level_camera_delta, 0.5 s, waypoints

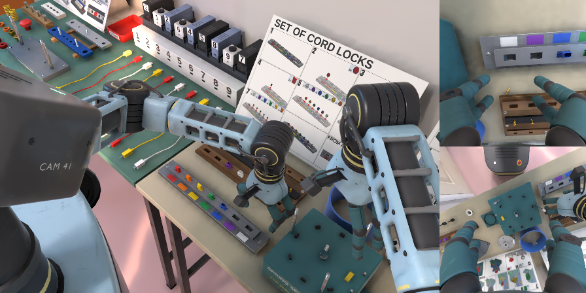R 187 542 355, 0 100 0, -40 0 92, 112, tips 19 -66 131, 19 66 131, -19 66 131, -19 -66 131. L 87 756 505, -1 100 0, -66 -1 75, 67, tips 19 40 124, 19 -43 129, -19 -40 125, -19 41 126. Base. Camera 791, -1 73 68, 100 2 0

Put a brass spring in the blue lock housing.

R500500500 L505519495500508499459t500478485i500522481m500521485r500479483 B500500500
